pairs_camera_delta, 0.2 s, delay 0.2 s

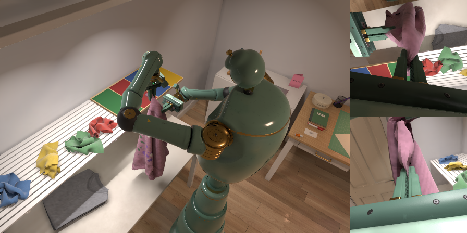R -71 -30 1269, -61 45 -65, -78 -48 40, 3. L -112 -90 1188, -8 70 71, -86 32 -41, 7. Base. Camera 2302, 8 -71 -70

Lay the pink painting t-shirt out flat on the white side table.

R: position x=+8 y=-25 z=-10 rotation rx=+7.8 ry=+4.3 rz=-4.0 grip=+1 | L: position x=-2 y=+5 z=-7 rotation rx=+0.6 ry=-10.9 rz=-10.9 grip=-1 | base forward=+0 left=+0 turn_left=+0.0
